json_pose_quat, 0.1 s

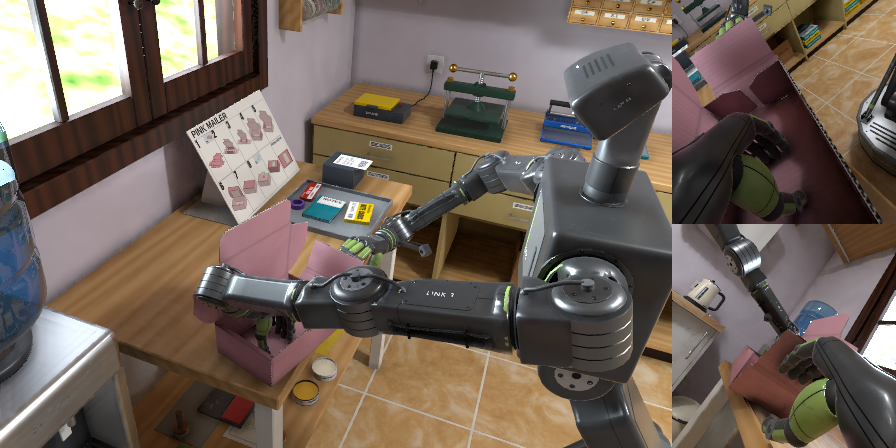R 441 -188 874, 30 77 -56, 20 53 83, 55, tips 15 12 124, 21 82 126, 4 82 125, -12 83 122, -27 85 109. L 542 38 839, -16 3 -99, 32 95 -2, 49, tips 16 -14 125, 21 -79 126, 4 -78 125, -13 -80 122, -27 -82 109. Base. Camera 219 821 1644, 22 -83 -52, -96 -29 5
{"right": {"position": [0.441, -0.188, 0.874], "rotation": [0.087, 0.159, 0.869, 0.461], "gripper": 0.055, "thumb": [0.015, 0.012, 0.124], "index": [0.021, 0.082, 0.126], "middle": [0.004, 0.082, 0.125], "ring": [-0.012, 0.083, 0.122], "little": [-0.027, 0.085, 0.109]}, "left": {"position": [0.542, 0.038, 0.839], "rotation": [0.083, -0.164, -0.983, -0.002], "gripper": 0.049, "thumb": [0.016, -0.014, 0.125], "index": [0.021, -0.079, 0.126], "middle": [0.004, -0.078, 0.125], "ring": [-0.013, -0.080, 0.122], "little": [-0.027, -0.082, 0.109]}, "base": [0.000, 0.000, 0.000]}

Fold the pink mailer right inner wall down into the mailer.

{"right": {"position": [0.451, -0.181, 0.882], "rotation": [0.089, 0.162, 0.870, 0.457], "gripper": 0.056, "middle": [0.005, 0.083, 0.125], "ring": [-0.012, 0.083, 0.121]}, "left": {"position": [0.539, 0.040, 0.831], "rotation": [0.089, -0.165, -0.982, -0.011], "gripper": 0.053, "thumb": [0.015, -0.014, 0.124], "middle": [0.004, -0.086, 0.128], "little": [-0.027, -0.083, 0.109]}}
